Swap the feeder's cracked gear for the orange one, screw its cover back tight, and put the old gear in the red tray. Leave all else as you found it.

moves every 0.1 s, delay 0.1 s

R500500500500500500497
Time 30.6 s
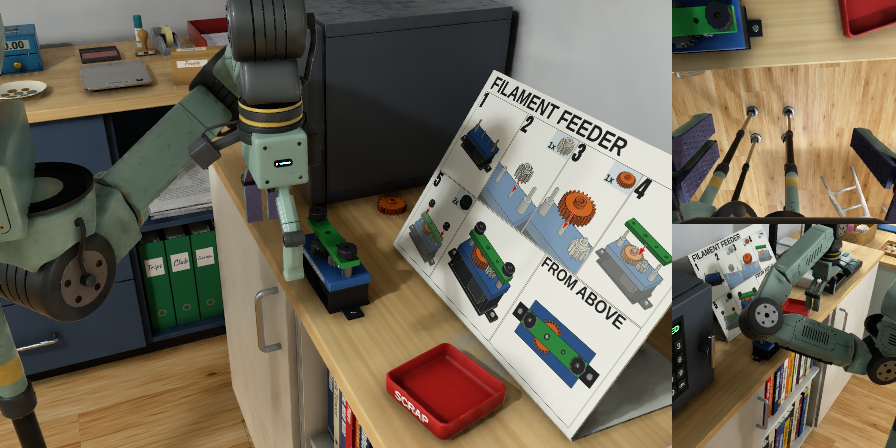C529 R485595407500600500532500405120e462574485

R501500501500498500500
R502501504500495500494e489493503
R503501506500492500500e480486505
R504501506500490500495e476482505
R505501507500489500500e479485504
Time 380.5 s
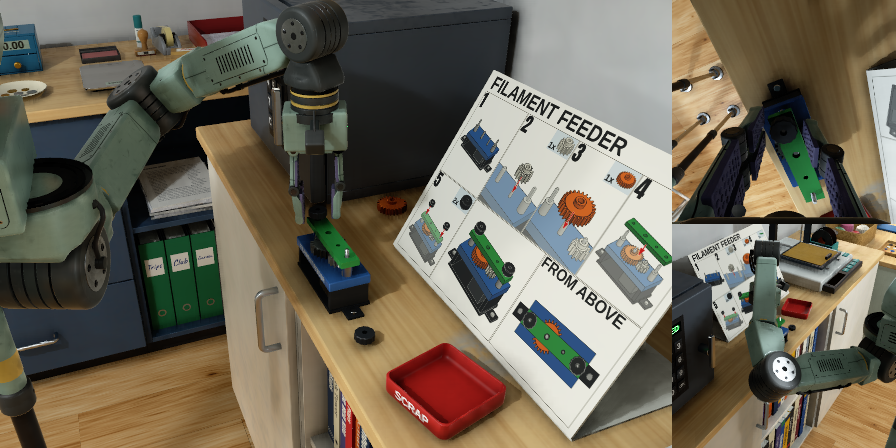C529 R494609457501600499600499502038e425587502

hold
hold
R500500500500507500500
R500500500500519500500
R500500500500527500500
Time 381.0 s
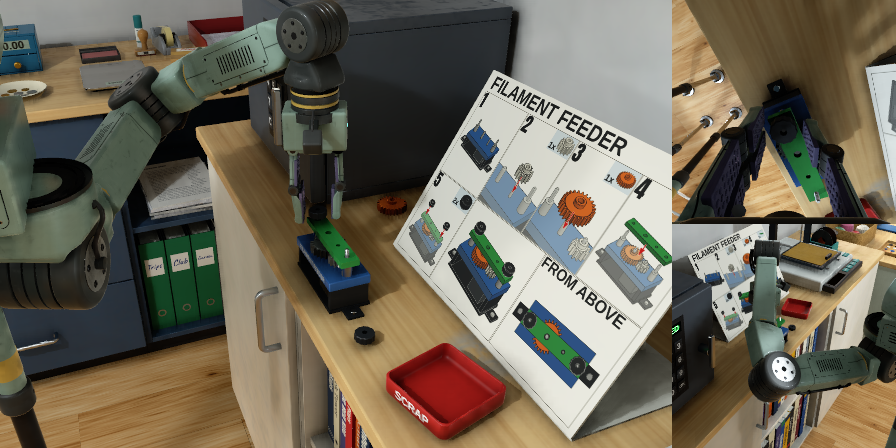C529 R494609457501600499600499494038e425587502

R500500500500530500500
R500500500500530500500
R500500500500530500500
R500500500500530500500
R500500499500530500500
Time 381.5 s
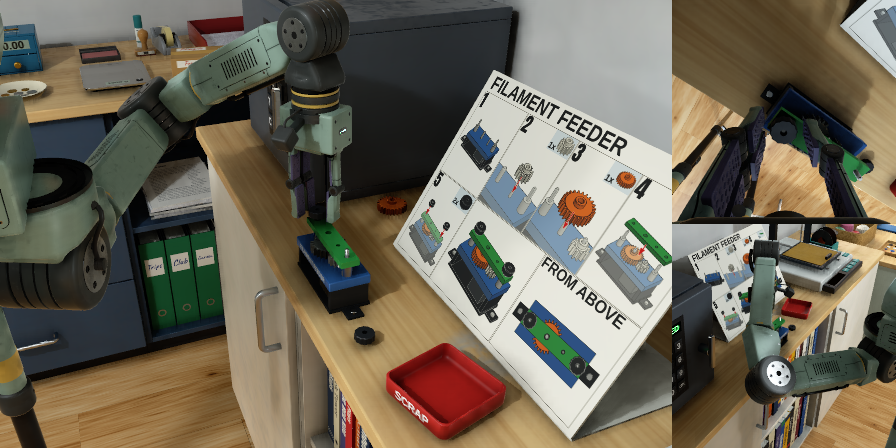C529 R494609457501600499581499442038e428591502

R500500499500530500500
R499500500500524500500
R499500500500511500500
hold
R500500500500500500500
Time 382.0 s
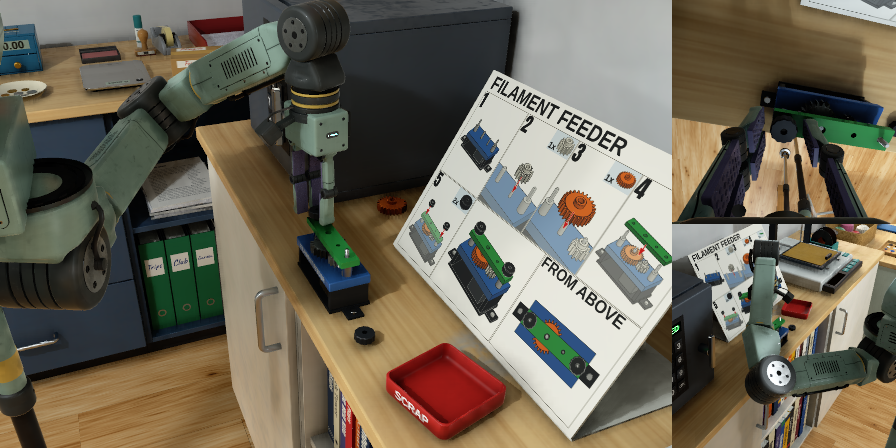C529 R494609457500600499554499416038e428591502

hold
hold
hold
hold
R500500500500500500462
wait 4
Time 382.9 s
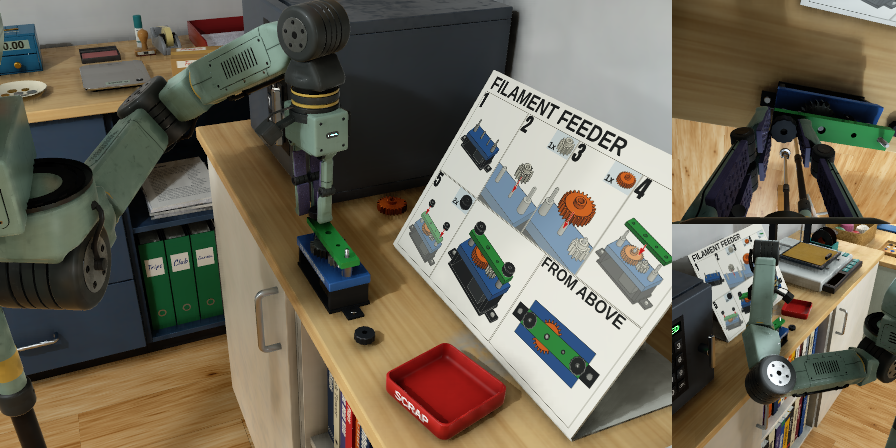C529 R494609457500600498554499416025e428591502

hold
hold
hold
hold
hold
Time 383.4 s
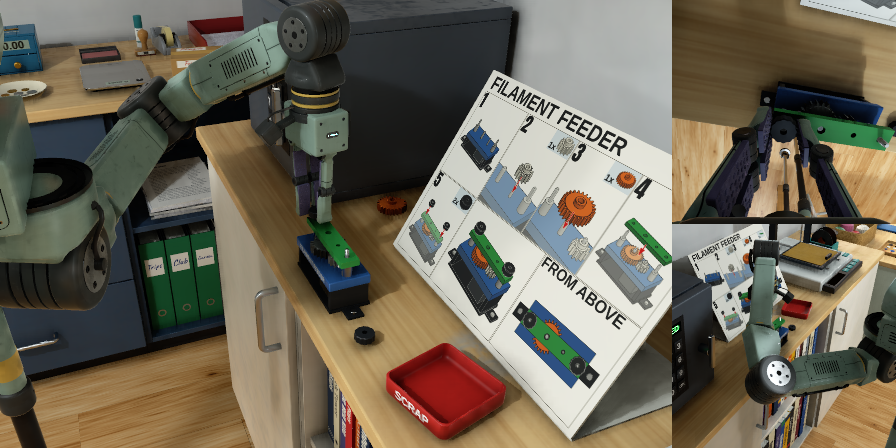C529 R494609457500600498554499416024e428591502

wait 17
R500499500
Re496494500
R500500500e500500500
hold
hold
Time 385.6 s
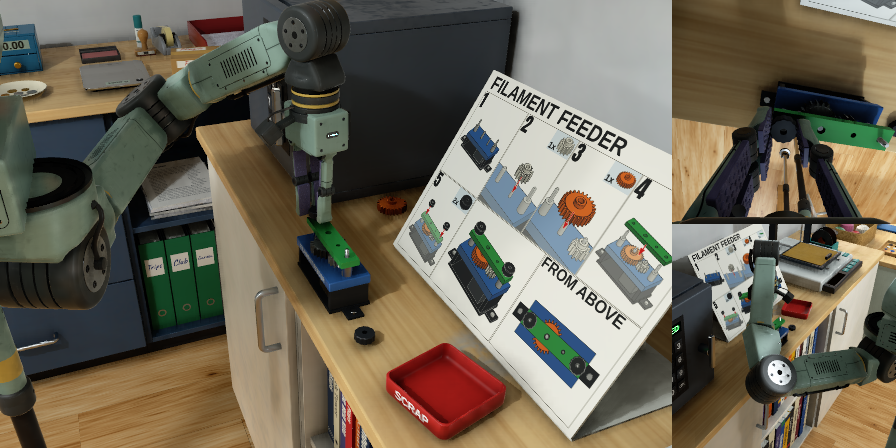C529 R494609457500600498554499416024e428591502

hold
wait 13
R500500500500500500515e496494500
R500500500500500500514
hold
hold
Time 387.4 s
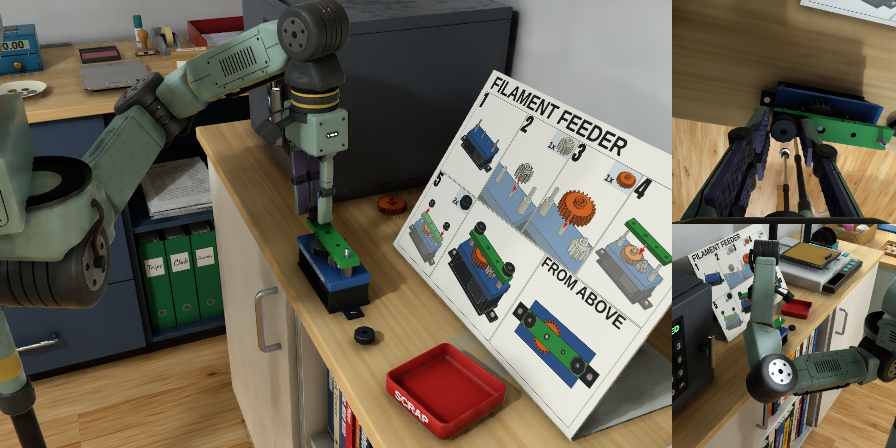C529 R494609457500600498554499416033e427590502

hold
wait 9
R500500500500500500462
hold
hold
hold
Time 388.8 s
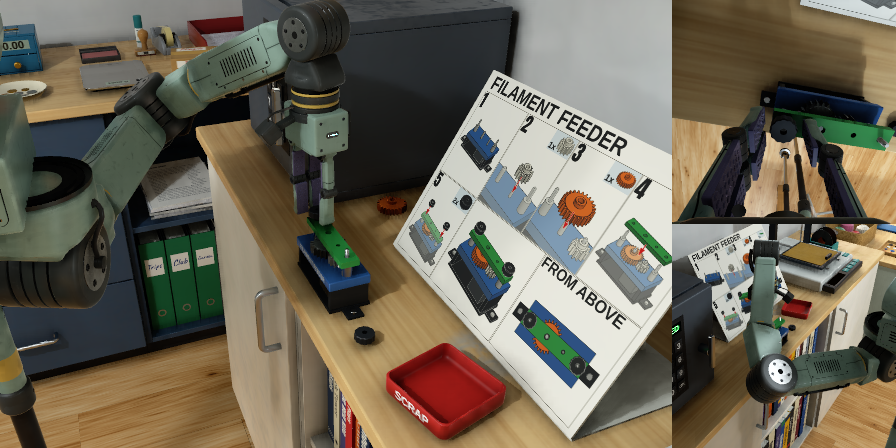C529 R494609457500600498554499416034e427590502

hold
hold
hold
hold
hold
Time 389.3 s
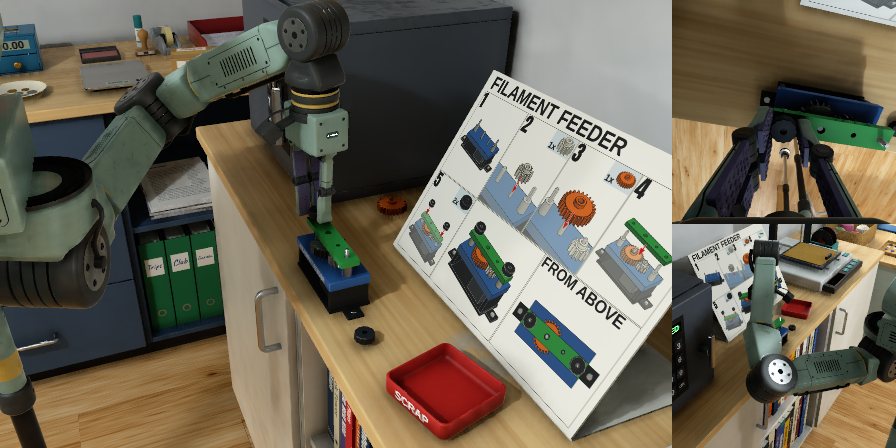C529 R494609457500600498554499416024e427590502

hold
hold
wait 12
R500500500500499500500
R500500500500493500500
R500500500500487500500
